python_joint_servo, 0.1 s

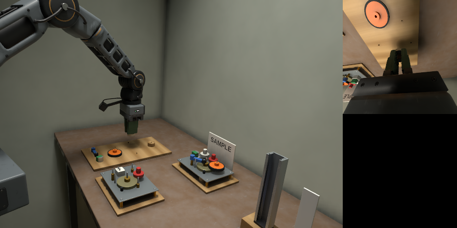R joints -5 49 84 0 47 20, 588 47 79, 0 0 -100, 27 96 0, 11. Torso joints 528. Base. Camera 22 -636 422, 72 62 -30, 67 -74 6
arm.servo_j([-0.088, 0.854, 1.467, 0.003, 0.822, 0.354])
arm.gripper.move(0.011)
torso.move(0.528)
base.move(0.000, 0.000, 0.000)

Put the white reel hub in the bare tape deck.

arm.servo_j([-0.058, 0.775, 1.542, 0.003, 0.828, 0.324])
arm.gripper.move(0.008)
